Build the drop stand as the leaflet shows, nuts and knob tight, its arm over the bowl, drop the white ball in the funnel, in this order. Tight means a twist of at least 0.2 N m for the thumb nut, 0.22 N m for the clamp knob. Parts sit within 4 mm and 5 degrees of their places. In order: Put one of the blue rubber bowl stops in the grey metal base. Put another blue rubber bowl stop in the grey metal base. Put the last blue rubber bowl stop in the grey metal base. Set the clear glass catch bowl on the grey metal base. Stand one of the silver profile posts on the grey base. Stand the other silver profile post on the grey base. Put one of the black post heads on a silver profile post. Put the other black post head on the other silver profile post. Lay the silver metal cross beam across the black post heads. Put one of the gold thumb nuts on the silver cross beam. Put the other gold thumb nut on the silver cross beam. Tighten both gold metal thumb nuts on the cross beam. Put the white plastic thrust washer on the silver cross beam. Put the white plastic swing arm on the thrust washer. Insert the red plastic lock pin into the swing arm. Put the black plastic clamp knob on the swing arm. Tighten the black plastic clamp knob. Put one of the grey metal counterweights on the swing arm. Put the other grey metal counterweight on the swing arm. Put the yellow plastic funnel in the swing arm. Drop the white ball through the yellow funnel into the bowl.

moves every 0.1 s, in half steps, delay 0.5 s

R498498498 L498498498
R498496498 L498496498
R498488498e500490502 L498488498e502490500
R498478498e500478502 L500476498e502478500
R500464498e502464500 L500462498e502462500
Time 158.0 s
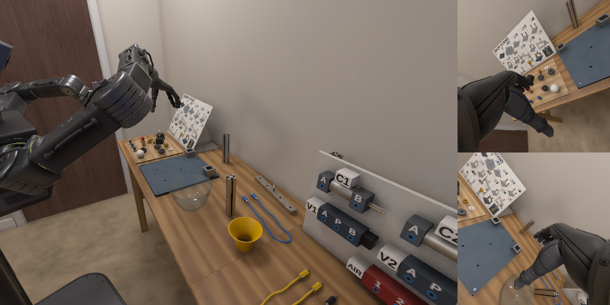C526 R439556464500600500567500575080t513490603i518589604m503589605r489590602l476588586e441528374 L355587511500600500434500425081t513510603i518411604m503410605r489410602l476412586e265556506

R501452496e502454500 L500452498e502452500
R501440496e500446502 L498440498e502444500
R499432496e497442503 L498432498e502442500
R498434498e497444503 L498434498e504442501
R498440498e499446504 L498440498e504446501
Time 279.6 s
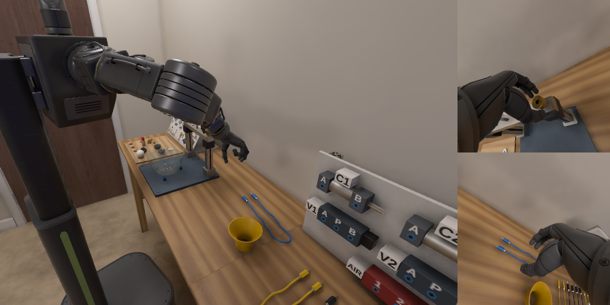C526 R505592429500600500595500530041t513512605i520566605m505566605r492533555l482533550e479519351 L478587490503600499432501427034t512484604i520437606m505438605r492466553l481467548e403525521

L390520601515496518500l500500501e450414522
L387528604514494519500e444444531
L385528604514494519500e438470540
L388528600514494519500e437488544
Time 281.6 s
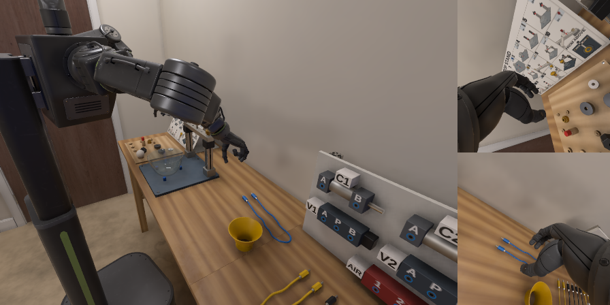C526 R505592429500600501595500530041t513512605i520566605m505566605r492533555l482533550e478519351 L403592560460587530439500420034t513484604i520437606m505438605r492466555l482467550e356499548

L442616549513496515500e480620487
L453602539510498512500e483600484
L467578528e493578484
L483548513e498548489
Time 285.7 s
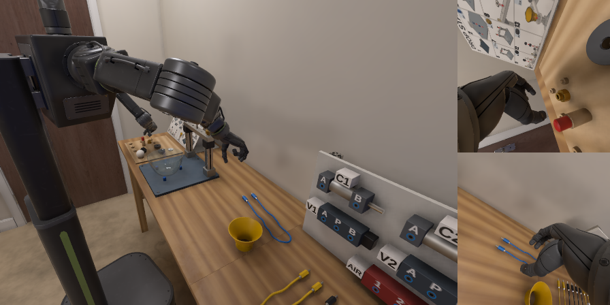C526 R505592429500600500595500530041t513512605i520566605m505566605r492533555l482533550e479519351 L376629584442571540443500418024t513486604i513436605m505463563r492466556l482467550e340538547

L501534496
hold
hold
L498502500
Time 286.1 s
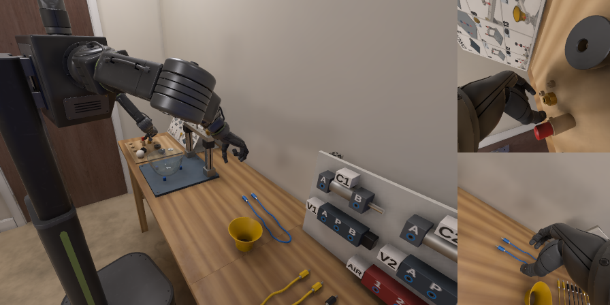C526 R505592429500600500595500530041t513512605i520566605m505566605r492533555l482533550e479519351 L377638584443572539444499417024t513486604i513436605m505463563r492466556l482467550e343543545

Le508498502
L498500500t500501501
hold
hold
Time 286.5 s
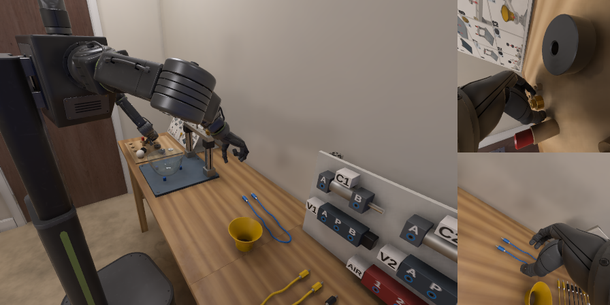C526 R505592429500600500595500530041t513512605i520566605m505566605r492533555l482533550e479519351 L377643583443572538444499417024t513486604i513436605m505463563r492466556l482467550e346548543

hold
Lt500500499
hold
hold
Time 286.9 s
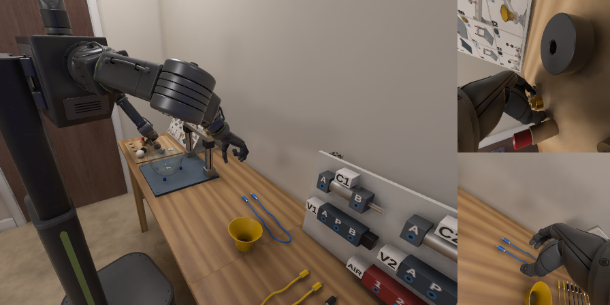C526 R505592429500600500595500530041t513512605i520566605m505566605r492533555l482533550e478519351 L377644583443572539443499418024t513486605i513435605m505463563r492466556l482467550e346548543

L500498498
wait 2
Lt500496500i500505500
hold
L498500500t500496500i500505500
Lt500497500i500505500
Lt500497500i500505500
Lt500497500i500505500
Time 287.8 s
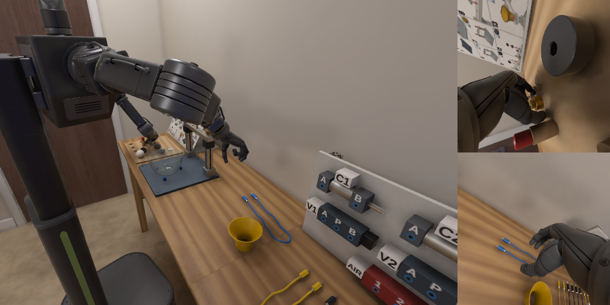C526 R505592429500600500595500530041t513512605i520566605m505566605r492533555l482533550e478519351 L377643583443573539443499418024t513486604i513435605m505463563r492466556l482467550e347548543

Lt500497500i500505500
Lt500496500i500505500
Lt500501500i500502499
Lt500496499i501506498m500500499r500500499
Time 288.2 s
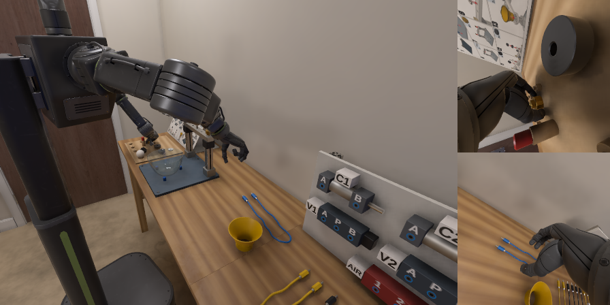C526 R505592429500600500595500530041t513512605i520566605m505566605r492533555l482533550e478519351 L377644583443573539443499418017t513482604i513441605m505463563r492466556l482467550e347548543

L498494500t501491498i502510497m500500497r500500497l500500498
L498486500t501487497i502511497
L498476500t501491498i501507498m500500497l500500498
L498472500t500495499i500503499m500500497r500500498l500500498
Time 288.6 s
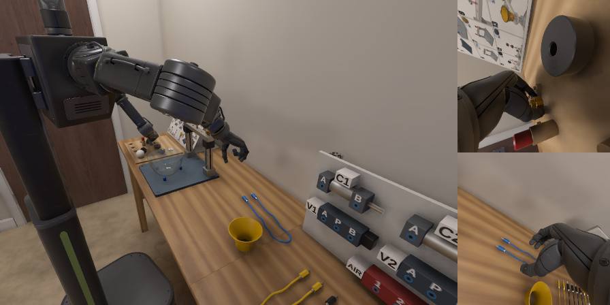C526 R505592429500600500595500530041t513512605i520566605m505566605r492533555l482533550e478519351 L377644583443573539443499418013t513479604i512445606m505463563r492466556l482467550e347548543

L497476497i500504499r500500498
L498484498m500500497r500500498l500500498
Lt501494499i501507498r500500498
Lt501493499i501508498m500500498r500500498l500499498
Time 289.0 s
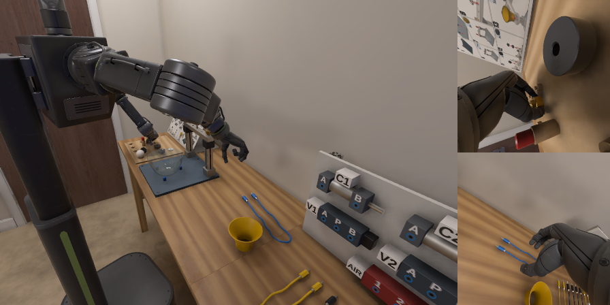C526 R505592429500600500595500530041t513512605i520566605m505566605r492533555l482533550e478519351 L377643583443573539443499418011t513479604i513447605m505463560r492466553l482467548e346547544

L498498500t500491498i501509497m500500498r500499498
Lt500490497i501510497r500499498l500499498
L498496500t501488497i502511497m500499498
L502484498497500495500r500499498
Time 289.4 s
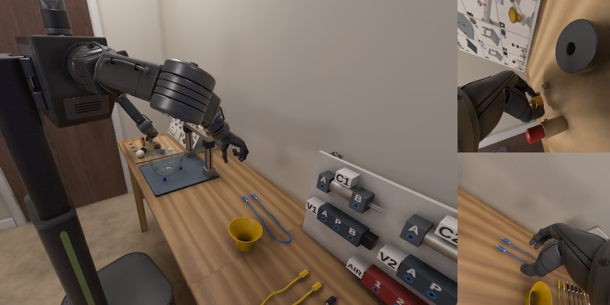C526 R505592429500600500595500530041t513512605i520566605m505566605r492533555l482533550e478519351 L377639583443573539443499418012t513479604i513446605m505463557r492466551l482467546e344545545

L507466497492500488500
L513438497484500478500m500500499l500499499
L520412494478502469500e433430516
L526394495474502461500e419416513
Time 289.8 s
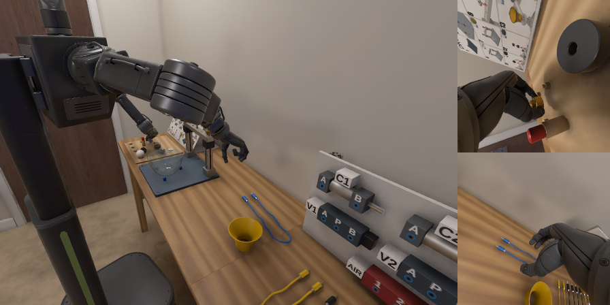C526 R505592429500600500595500530041t513512605i520566605m505566605r492533555l482533550e478519351 L377639583443573539443499418012t513479604i513447605m506463555r492466549l482466544e344545545

L529386496472502459500
L532394505472502459500
L533410516470502459500
L534444540470502459500
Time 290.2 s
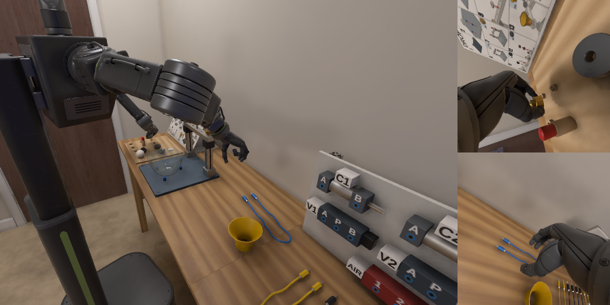C526 R505592429500600500595500530041t513512605i520566605m505566605r492533555l482533550e478519351 L379633583448578535443499418012t513478604i513447605m506462553r492465547l482465543e340541546

L537478563470502459500
L543504585471502457500
L545520594471502457500
L543524585474502461500
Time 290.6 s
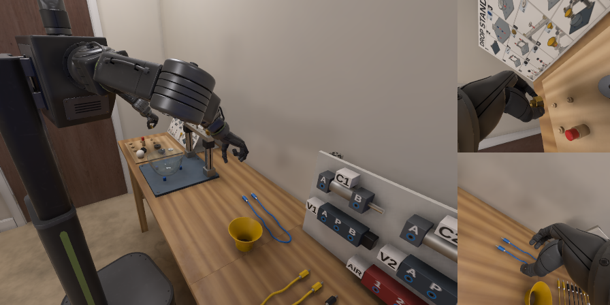C526 R505592429500600500595500530041t513512605i520566605m505566605r492533555l482533550e478519351 L384616582468592522442499418012t513478604i513447605m506462553r492465547l481464543e327528547

L536524569479502467500
L535522557484502470500e559538503
L542534542485500468500e548578488
L550552523479500463500e549620474
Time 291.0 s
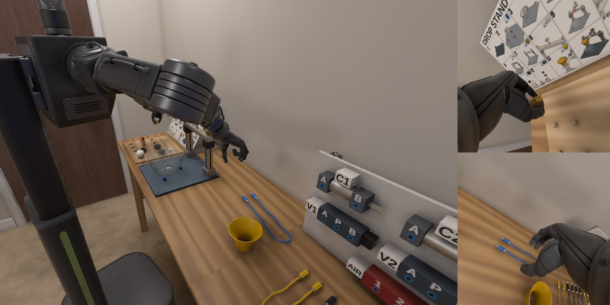C526 R505592429500600500595500530041t513512605i520566605m505566605r492533555l482533550e479519351 L391613592489599505441498419012t513478604i513447605m506462553r492465547l481464543e324525547

L545570489474500460500
L534574456471500457500
L516566426471500457500
L503552404471500457500
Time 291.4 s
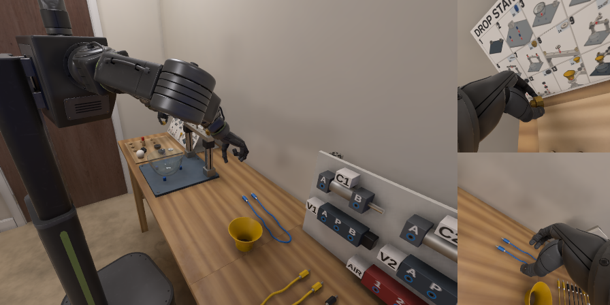C526 R505592429500600500595500530041t513512605i520566605m505566605r492533555l482533550e478520351 L399618603508599491439498420012t513478604i513447605m506462553r492465547l481464543e334528549

L493542394472502459500
L491538394472502461500
L491536408475502466500e465568445
L495536427479502473500e485566448
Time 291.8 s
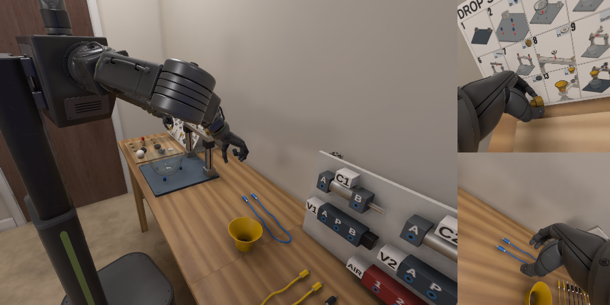C526 R505592429500600500595500530041t513512605i520566605m505566605r492533555l482533550e478519351 L407628601528593477439499421012t513478604i513447605m506462553r492465547l481464543e340546544

L498534454487500483500e506554456
L499532475t501491498i501509497r499499500e519538471
L500526490t500495499i500505499
L501520494t500496499i500504499m500500501r500500501l501501501
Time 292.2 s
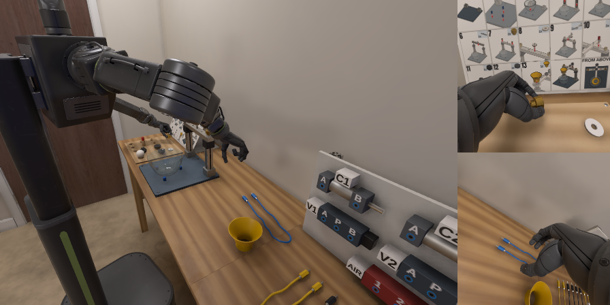C526 R505592429500600500595500530041t513512605i520566605m505566605r492533555l482533550e478519351 L407635584547580463438500421012t513478604i513447605m506462553r492465547l481464543e333558537

L500512498m500500502l501501502
Lt501496499m500501503r500501502
hold
hold
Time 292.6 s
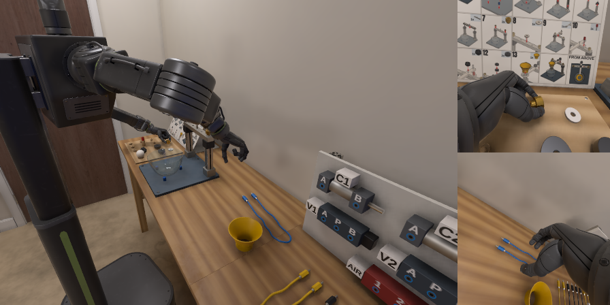C526 R505592429500600500595500530041t513512605i520566605m505566605r492533555l482533550e479519351 L407640576555572457438500422012t513479604i513447605m506462553r491464547l481464543e331567530

hold
Le506510493
Le508518483
L498498498e510530474
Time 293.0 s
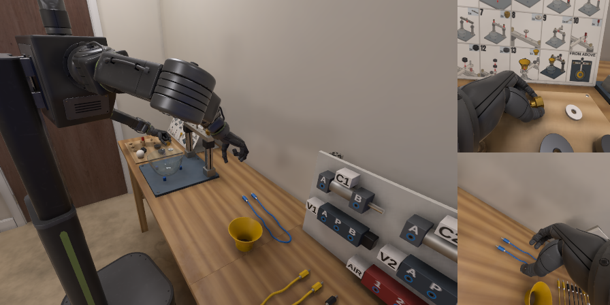C526 R505592429500600500595500530041t513512605i520566605m505566605r492533555l482533550e479519351 L407642576555572457438500422012t513479604i513446605m506463555r492465549l482465544e334569528

Le513532470
Le519532469
L498500500500500500500e525530469
Le529530470
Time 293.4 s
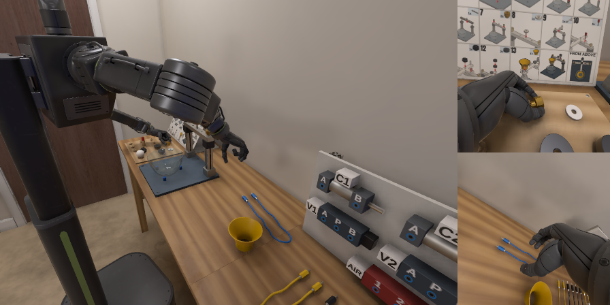C526 R505592429500600500595500530041t513512605i520566605m505566605r492533555l482533550e479519351 L407642576555572457438500422012t513479604i513446605m506463555r491465549l482465545e334569528

L498500500t500495499l500501501e534528468
Le537526469
Lt500494499i501506498e543522471
Lt500497499i501504499e542516476
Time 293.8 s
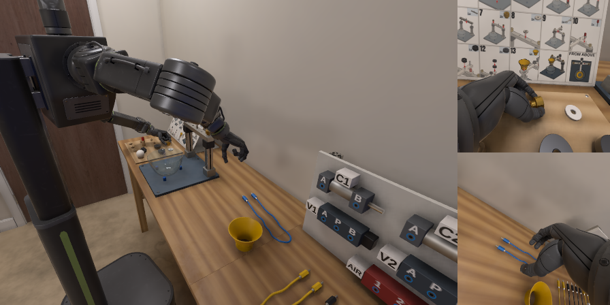C526 R505592429500600500595500530041t513512605i520566605m505566605r492533555l482533550e479519351 L408642576555572457438500422012t513479604i513446605m506463555r491465549l482465545e336574524

Lt500499500i500501500
Lt501501500i500499500
Lt501502500i500498500
Lt500502500i500498500
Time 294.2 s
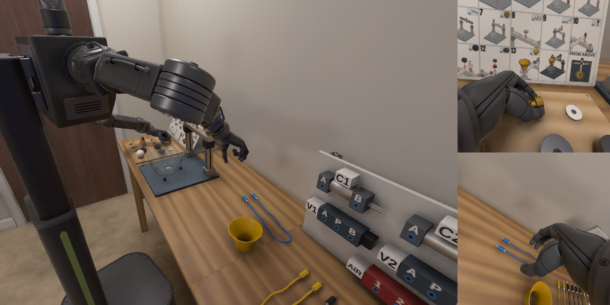C526 R505592429500600500595500530041t513512605i520566605m505566605r492533555l482533550e478519351 L408642576555572457438500422012t513479604i513446605m506463555r491465549l482466545e341578518

Lt500503500i500497500
Lt500506500i500491500m500500502r500500502l500500501
Lt500505500r500500503
Lt500502500m500500505r500500503l500500502
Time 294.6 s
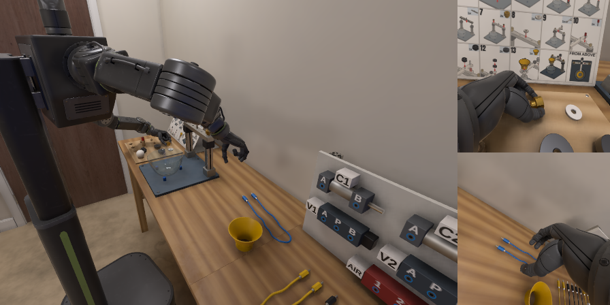C526 R505592429500600500595500530041t513512605i520566605m505566605r492533555l482533550e479519351 L408642576555572457438500422014t513480604i513445605m506463555r491465549l482466545e346580515

Lm500500505r500500502l500500502
L498496498r500500502
L498490498l501500501
L498482498503500503500r500500502l501500501
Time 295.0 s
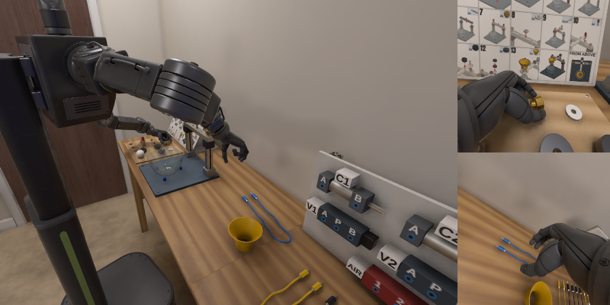C526 R505592429500600500595500530041t513512605i520566605m505566605r492533555l482533550e479519351 L408642576555572457438500422021t513485604i513439605m506463557r491465550l481466546e346580515

L500472498507500508500
L500466498513500515500l500500501
L501462494519500525500r500501501
L503462495524500532500
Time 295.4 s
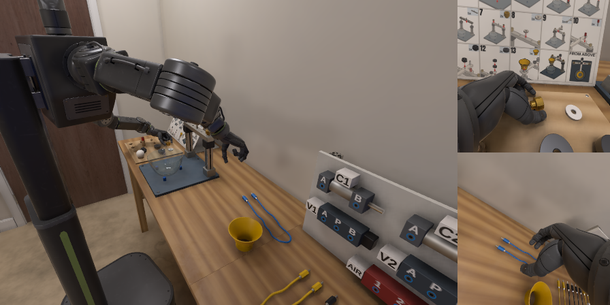C526 R505592429500600500595500530041t513512605i520566605m505566605r492533555l482533550e479519351 L408642576555572457438500422024t513486604i513435605m506464562r491465553l481466548e346580515

L506460493527502535500
L508462493529502535500e483508484
L505464495531502537500
L505464495531500537500
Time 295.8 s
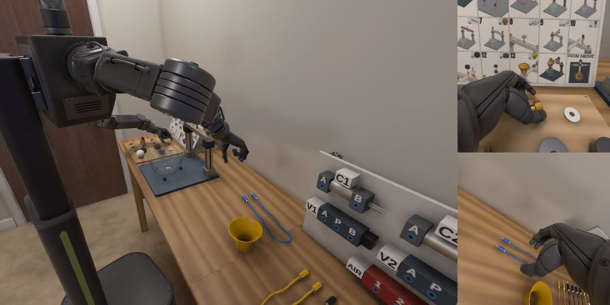C526 R505592429500600500595500530041t513512605i520566605m505566605r492533555l482533550e479519351 L408638576550576460438500422024t513486604i513435605m506463562r491465555l482466549e343582513

L503464495531500537500
L503464495531500537500
L503466495531500537500
L503466497531502537500
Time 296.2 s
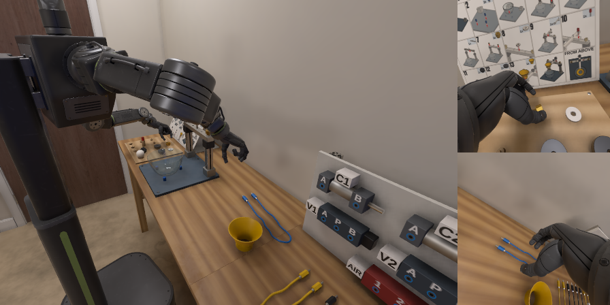C526 R505592429500600500595500530041t513512605i520566605m505566605r492533555l482533550e479519351 L408632576534590473437500422024t513486604i513435605m506463562r492466556l482466549e337583509

L505468497531500537500
L505472495531500537500
L505484495530500539500
L503496495530502539500
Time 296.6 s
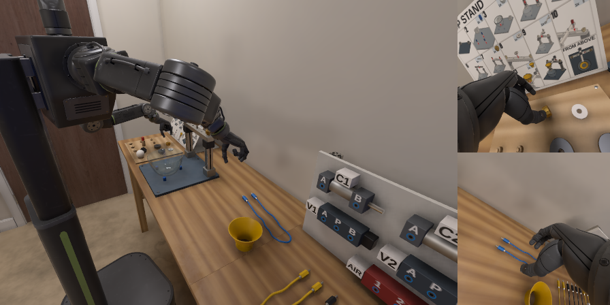C526 R505592429500600500595500530041t513512605i520566605m505566605r492533555l482533550e479519351 L408627575513599489437500422024t513486604i513435605m506463562r492466556l482466549e336584508

L503512495530502539500
R498498500 L503522497533502538500
L503532495533500538500
L503536495533500538500
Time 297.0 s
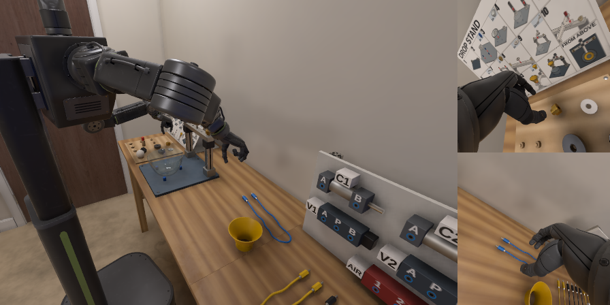C526 R505592429500600500595500530041t513512605i520566605m505566605r492533555l482533550e479519351 L409622575492599507437500422024t513486604i513435605m506463562r492466556l482466549e339585508

L503536495531500537500
L503534497529502535500
L503534497526502530500
L503534497521502525500
